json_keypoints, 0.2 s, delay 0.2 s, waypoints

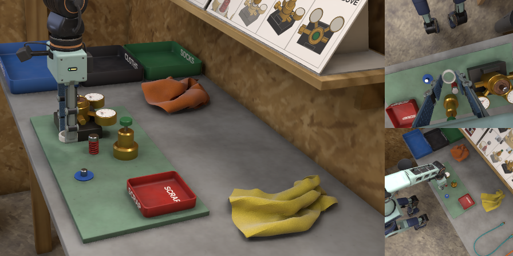R 477 -60 87, -1 1 -100, 1 100 1, 39. Camera 229 -1072 609, 43 79 -44, 89 -45 7
{"arm": {"points": [479.2, -60.9, 206.8, 477.1, -89.6, 86.6, 477.8, -30.9, 86.9]}}

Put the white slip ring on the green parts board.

{"arm": {"points": [478.5, -60.6, 158.9, 477.4, -85.9, 38.9, 477.9, -34.7, 39.0]}}
